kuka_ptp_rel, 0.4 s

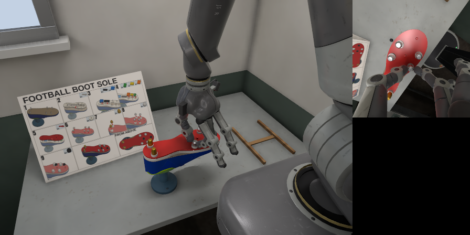R joints -71 19 -59 138 19 41 132, 395 98 194, 0 0 -100, -89 -45 0, 14, tips 0 -21 176, 30 110 168, 0 16 178, -30 110 168. Torso joints 807. Base. Camera -78 331 656, 76 -28 -59, -36 -93 -2

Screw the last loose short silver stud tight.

PTP_REL {A1 10.89, A2 -3.98, A3 12.22, A4 -0.01, A5 -7.98, A6 -2.53, A7 -37.64}
GRIP(14.1)
